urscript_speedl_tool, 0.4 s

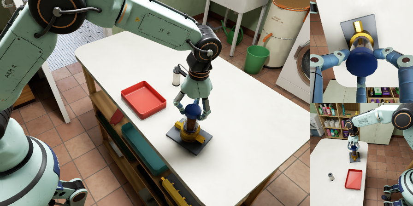R 123 574 535, -1 100 0, 100 1 10, 49, tips 0 -31 146, 27 16 146, -30 17 146. Camera 720, 0 71 70, 100 1 0

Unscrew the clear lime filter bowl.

speedl(in_tool([-0.003, 0.000, -0.001, 0.00, 0.00, -2.24]), a=5)
rq_move(194)
set_thumb([0.000, 0.000, 0.000])
set_index([-0.001, 0.002, 0.000])
set_middle([0.004, -0.001, 0.000])
